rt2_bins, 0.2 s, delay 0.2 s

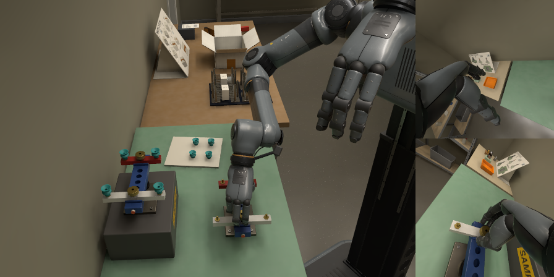R 552 -59 112, -1 1 -100, 73 68 0, 32, tips 17 22 123, 26 70 124, 6 71 124, -13 40 65. L 573 217 589, 0 0 -100, -95 -31 0, 96, tips 17 13 122, 29 -106 123, 6 -107 125, -18 -107 121. Base. Camera 982 519 875, -40 -71 -58, -85 52 -4

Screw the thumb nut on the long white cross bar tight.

0 128 127 128 128 128 197 170 128 128 128 128 128 128 128 128 128 128 128 128 128 128 128 128 128 128 0 128 128 128 128 128 128 128 128 128 128 128 128 128 128 128
